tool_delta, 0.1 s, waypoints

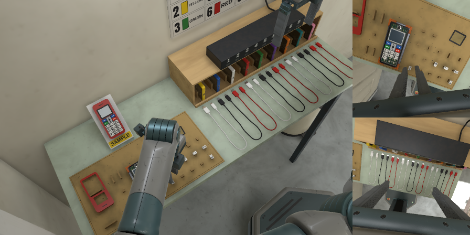R 305 629 679, 0 100 0, 80 0 60, 128. L -75 851 323, -1 100 0, 49 1 87, 22. Base. Camera 904, -6 85 53, 100 7 0

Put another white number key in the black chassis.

R500500500500500500500 L445591500500499417500 B500500500
